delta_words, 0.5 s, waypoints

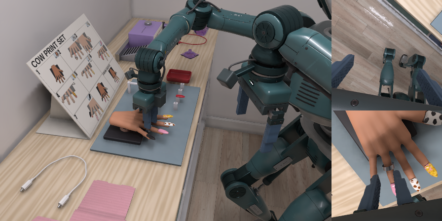R -40 579 715, 0 100 -1, 50 0 86, 24. L 182 389 469, 0 100 0, -19 0 98, 110. Base. Camera 666, 1 60 80, 100 -1 0

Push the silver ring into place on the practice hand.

R right 2 down 7 away 6 ccw 3 L right 0
